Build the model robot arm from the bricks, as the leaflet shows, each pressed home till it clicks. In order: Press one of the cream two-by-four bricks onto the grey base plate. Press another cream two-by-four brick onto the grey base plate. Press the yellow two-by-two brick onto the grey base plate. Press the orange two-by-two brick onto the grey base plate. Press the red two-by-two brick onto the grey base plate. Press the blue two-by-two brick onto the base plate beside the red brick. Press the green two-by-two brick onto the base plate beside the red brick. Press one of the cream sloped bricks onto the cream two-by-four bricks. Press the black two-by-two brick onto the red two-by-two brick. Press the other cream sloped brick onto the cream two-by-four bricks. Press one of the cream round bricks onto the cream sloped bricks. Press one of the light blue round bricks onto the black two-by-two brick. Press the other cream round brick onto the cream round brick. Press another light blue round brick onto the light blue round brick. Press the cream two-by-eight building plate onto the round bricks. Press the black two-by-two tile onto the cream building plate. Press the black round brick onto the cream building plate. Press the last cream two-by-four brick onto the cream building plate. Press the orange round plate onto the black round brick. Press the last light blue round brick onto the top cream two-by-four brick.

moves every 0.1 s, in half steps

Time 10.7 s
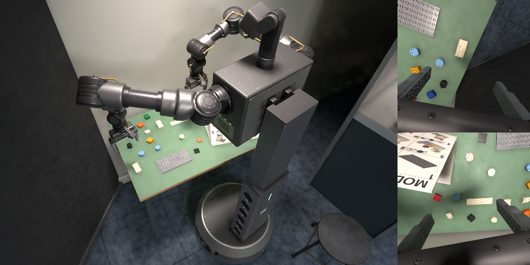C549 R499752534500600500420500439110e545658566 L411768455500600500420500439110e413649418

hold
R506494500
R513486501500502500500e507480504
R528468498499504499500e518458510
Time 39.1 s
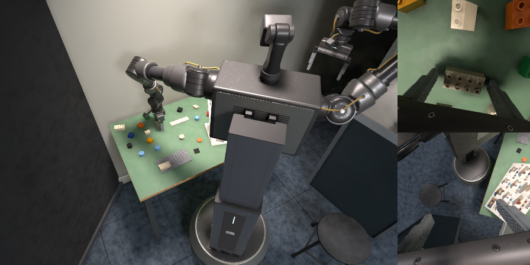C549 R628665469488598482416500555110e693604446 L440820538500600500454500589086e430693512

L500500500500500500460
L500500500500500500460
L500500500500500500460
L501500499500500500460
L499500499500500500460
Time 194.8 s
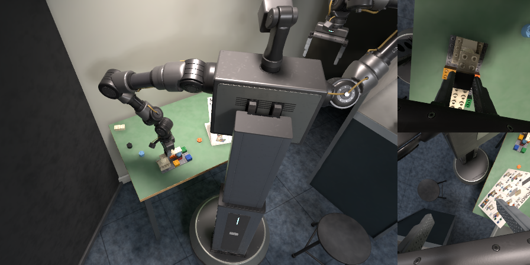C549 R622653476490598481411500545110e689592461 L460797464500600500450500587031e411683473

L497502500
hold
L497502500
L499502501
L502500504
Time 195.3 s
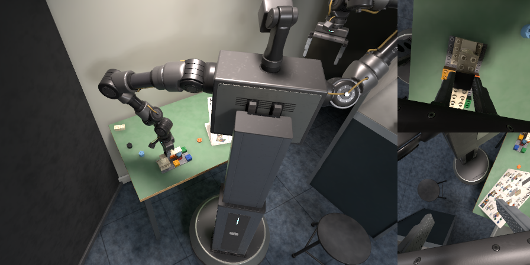C549 R623653476490598481411500545110e689592461 L460798464500600500450500587031e411683472

L504500501
L505500494
L504500496
L501500501
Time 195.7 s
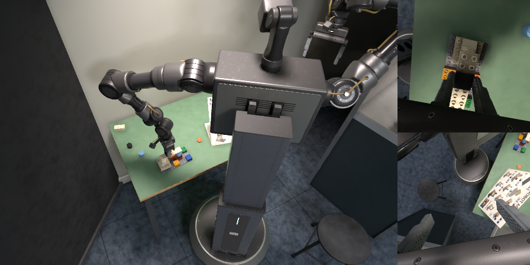C549 R622653476490598480411500545110e689592461 L460798464500600500450500587031e411684473

L500502503
L496504502
L497508500
L497514500
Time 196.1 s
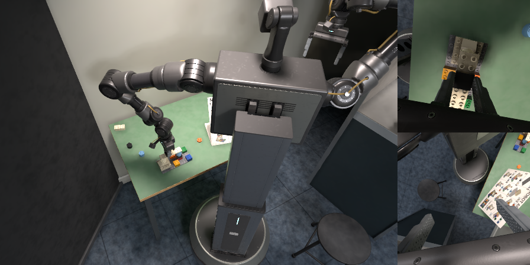C549 R623653476490598481411500545110e689592461 L460798465500600500450500587031e411684473

L499516501
L497512500
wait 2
L499506501
L499502501500500500517
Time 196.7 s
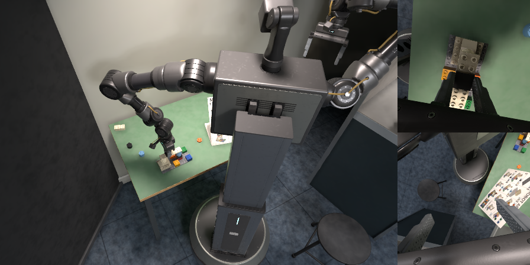C549 R623653476490598481411500545110e689592461 L460799465500600500450500587031e411684473

hold
hold
hold
L501498499
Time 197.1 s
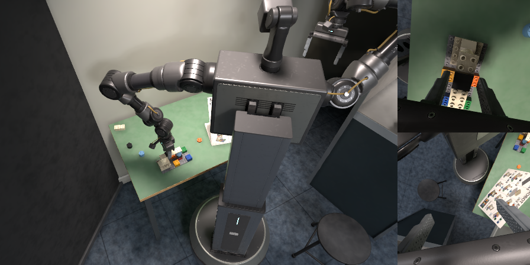C549 R622653476490598481411500545110e689592461 L460799465500600500450500587048e411685473

hold
hold
hold
L499488501
L497474503
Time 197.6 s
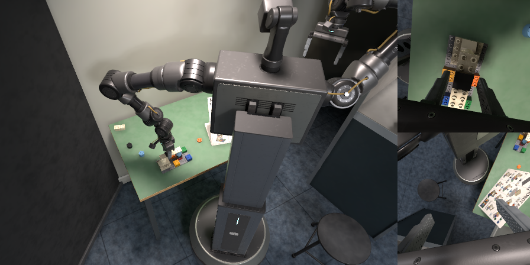C549 R622653476490598481411500545110e689592461 L460798465500600500450500587048e411684473

L486460506500496500500
L474456511500494500506
L464470516500492500500
L457488521500492500500
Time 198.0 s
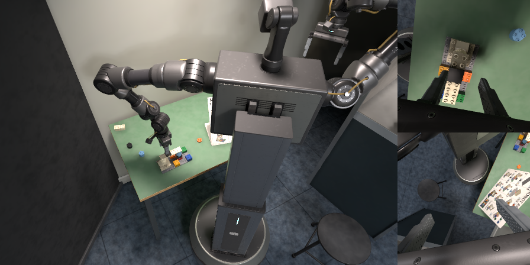C549 R623653476490598481411500545110e689592461 L455790467500600500447500585054e407675471

L445504529500488500500
L433514534500486500500
L417520542500482500500
L409524548500480500500
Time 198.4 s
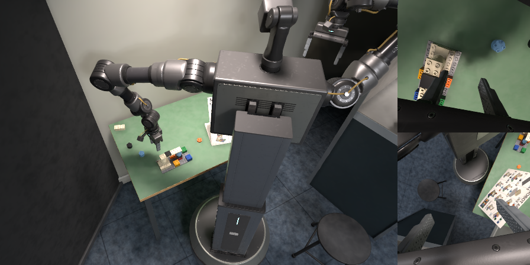C549 R622653476490598481411500545110e689592461 L441793474500600500438500579054e406669469

L406526548500480500500
L408530546500480500500
L408532546500480500500
L409532545500480500500
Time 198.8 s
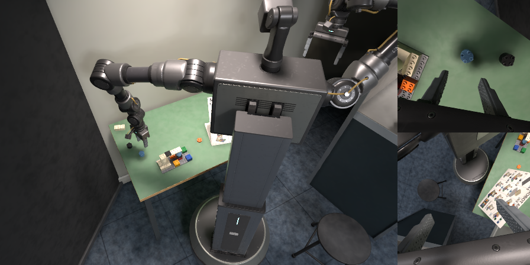C549 R622653476490598481411500545110e689592461 L421799484501600500427501569054e406670470

L409532542501480501500e511524523
L413532540501480501500e514532526
L427532537501482501500e515538519
L445534526499486501500
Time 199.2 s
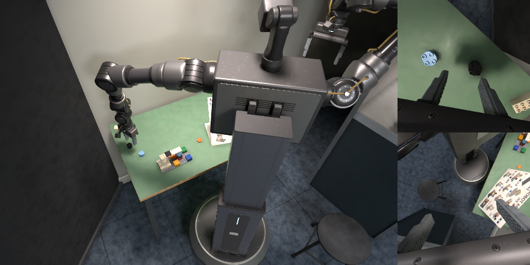C549 R622653476490598481411500545110e689592461 L403806492501600500418500557054e409676474

L470530516500492500500
L489522506
hold
L500502500
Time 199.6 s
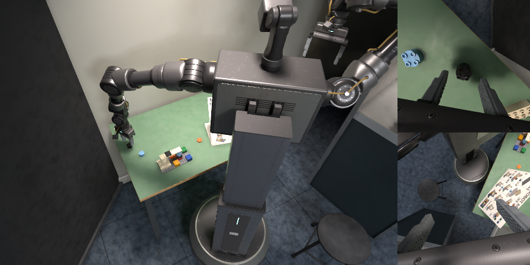C549 R622653476490598481411500545110e689592461 L399811494501600500416501554054e411682476

hold
hold
L500508500
L500518500
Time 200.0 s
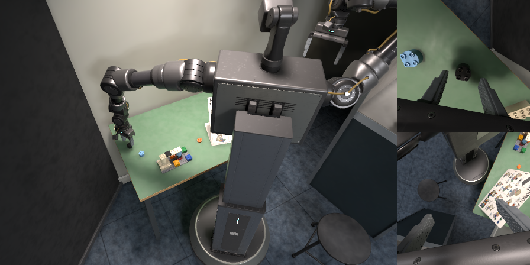C549 R622653476490598481411500545110e689592461 L399812494501600500416500554054e412683476

L500532500
L500540500
L501534501501498501500
L501520499
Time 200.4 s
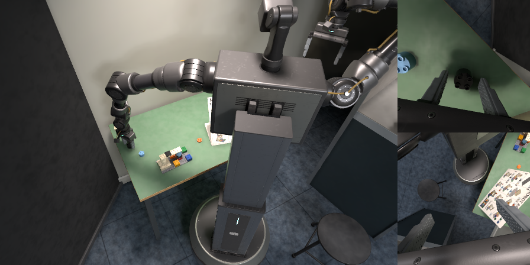C549 R622653476490598481411500545110e689592461 L399819494500600500416500554054e415690477

L500508500
L500502500
hold
L500500500499500501460
L500500500499500501460
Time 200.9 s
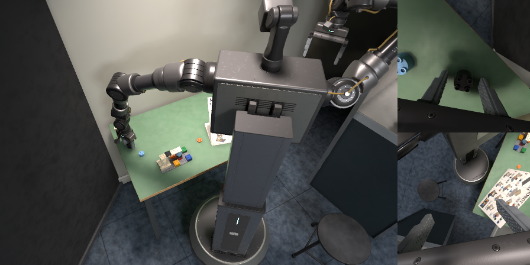C549 R622653476490598481411500545110e689592461 L399820494500600500416500554050e415691477

L501500501500500500460
L500500500500500500464
hold
hold
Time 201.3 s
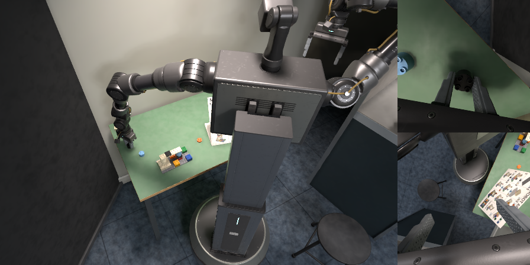C549 R622653476490598481411500545110e689592461 L399820494500600500416500554030e416691478

hold
hold
L501486499
L503470500
L510450495500502500500
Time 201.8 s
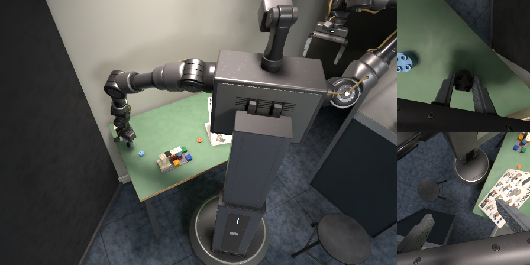C549 R622653476490598480411500545110e689592461 L399816494499600500416499554030e414688477

L520438486500506497500
L542440471500512497500
L566450457500518500500
L581458449500522500500
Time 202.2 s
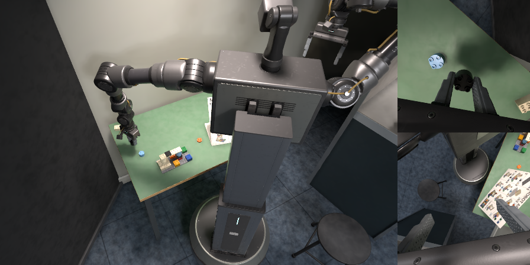C549 R622653476490598480411500545110e689592461 L410804487499600500422499562030e408675472

L583462446500522500500
L585464444499520499500
L583466446499520499500
L583466448501522499500
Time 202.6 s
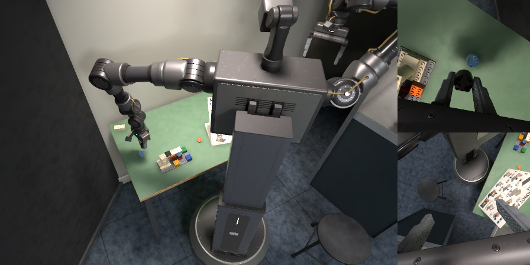C549 R622653476490598480411500545110e689592461 L428796476500600500432500574030e406668469

L588466450501522499500
L579468450499518499500
L572474452499518499500
L559486461500514500500
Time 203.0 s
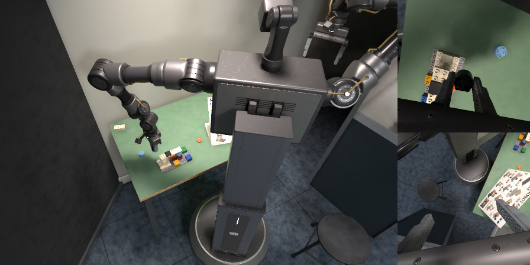C549 R623653476490598481411500545110e689592461 L444790466500600500443500582030e405667467

L545496471500510500500
L541508475500510500500
L537520477500510500500
L525524484500506500500e511536512
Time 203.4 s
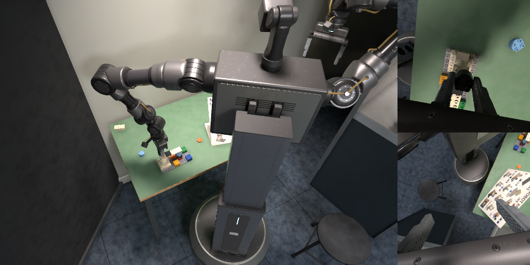C549 R622653476490598481411500545110e689592461 L452792461500600500449500586030e407674468

L509522492e508524512
L503514500
L501504499
hold
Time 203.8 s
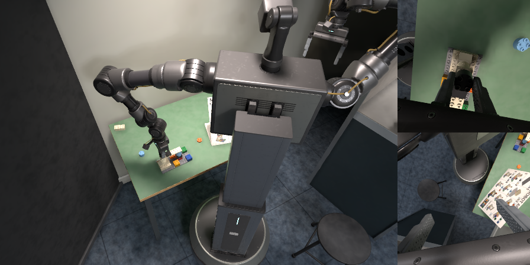C549 R622653476490598481411500545110e689592461 L453795460500600500449500586030e408677470

hold
L500502500
L503506500
L503508500
L501508501
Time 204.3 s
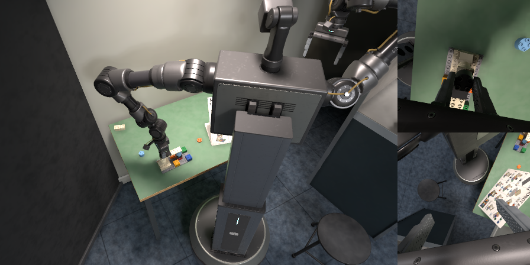C549 R623653476490598481411500545110e689592461 L454796460500600500449500586030e408678470

L503504503
L506500503
L506500503
hold
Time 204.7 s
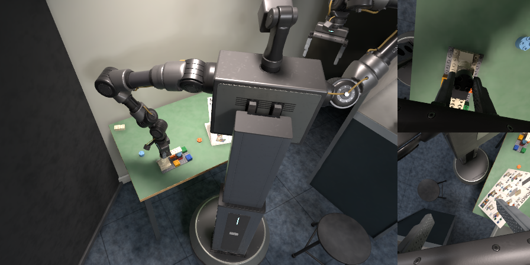C549 R622653476490598481411500545110e689592461 L454796461500600500449500586030e409679470

L500502503
hold
L500502500
L501500496
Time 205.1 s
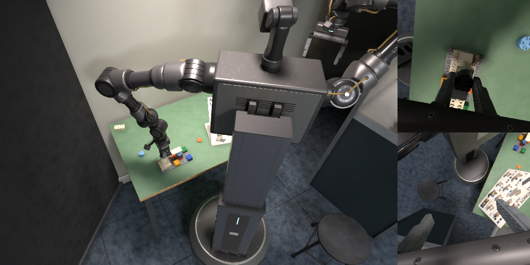C549 R622653476490598481411500545110e689592461 L454797461500600500449500586030e409679470

L503500494
L503502494
L500502500
L497502503
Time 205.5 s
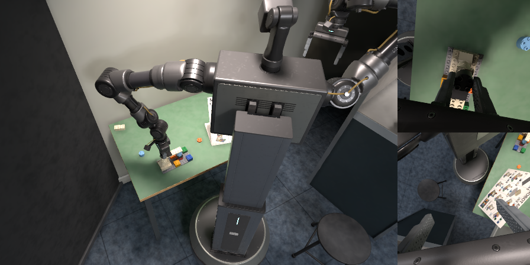C549 R623653476490598481411500545110e689592461 L455797460500600500449500586030e409680470

hold
L499504501500502500500
L499508501
L497514500
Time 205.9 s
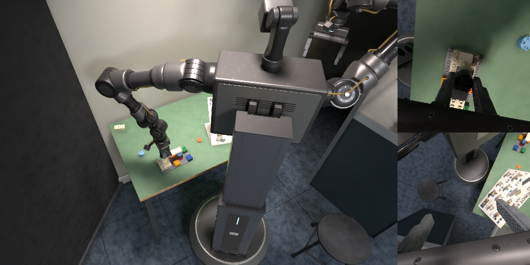C549 R623653476490598481411500545110e689592461 L454797461500600500450500587030e409680470

L497516500
L497514500
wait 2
L497508500
L499504499500500500518
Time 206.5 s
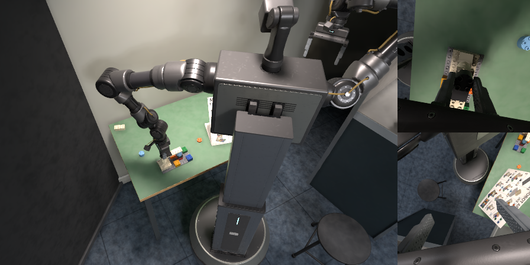C549 R623653476490598481411500545110e689592461 L454798461500600500450500587030e409680470

L499502499
hold
hold
hold
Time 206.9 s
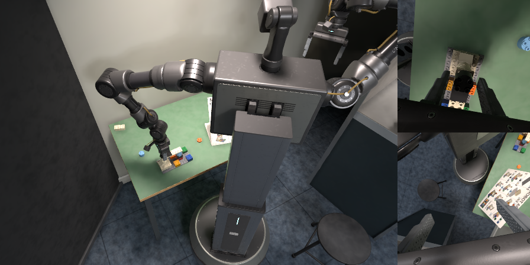C549 R622653476490598481411500545110e689592461 L454798460500600500450500587048e409680470

hold
hold
hold
L500488500
L500472503500500500506
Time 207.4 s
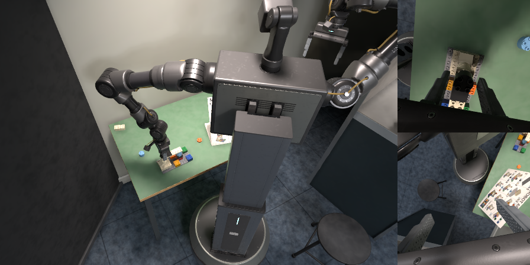C549 R622653476490598481411500545110e689592461 L454797460500600500450500587048e409680470

L499452510500502500500
L497436521500504500500
L494436548500508500500
L490442574500512500500
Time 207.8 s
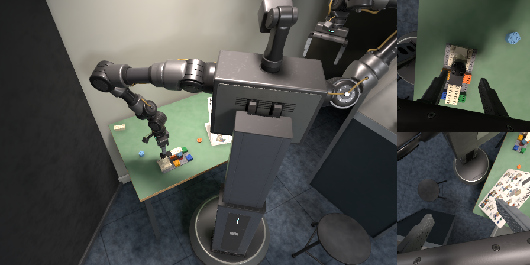C549 R623653476490598481411500545110e689592461 L454785466500600500453500588054e406669469

L488450591500514500500
L486454597500516500500
L483458594500516500500
L477458595499514501500
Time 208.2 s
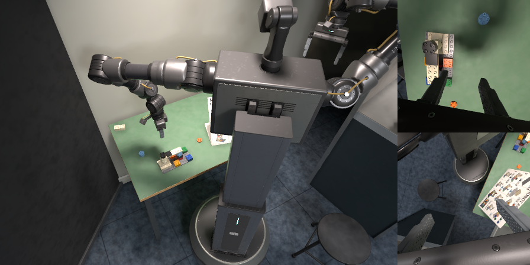C549 R622653476490598481411500545110e689592461 L450775486500600501463500593054e405662470

L473458591499514501500
L470458591500514500500
L465456590500514500500
L461454589500514500500
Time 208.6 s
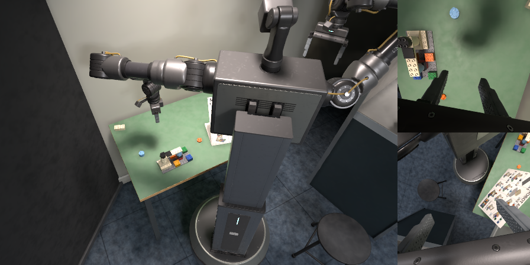C549 R623653476490598481411500545110e689592461 L444766505500600500473500596054e406660472

L458454592500514500500
L461458589500514500500
L460458590501516501500
L457458587500516503500
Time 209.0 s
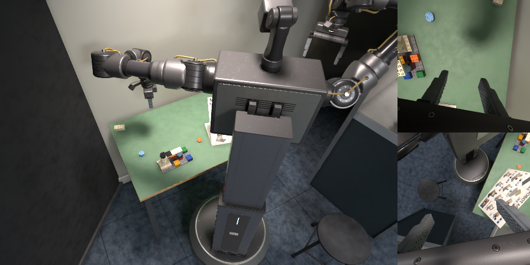C549 R622653476490598481411500545110e689592461 L435756524501600500484500599054e407661477

L455458586500514503500e515502543
L457458587500514500500
L463462577500512500500
L471470560500510503500
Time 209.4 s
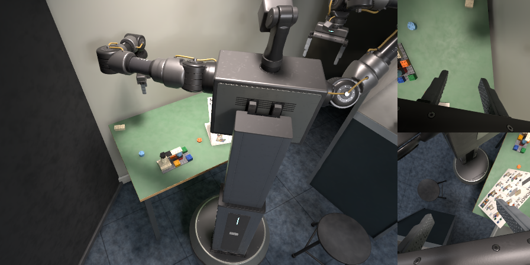C549 R622653476490598481411500545110e689592461 L425747542501600500494500600054e411661486

L478478542501506501500
L486488522501504501500e507490517
L493494507e503494508
Le500498503
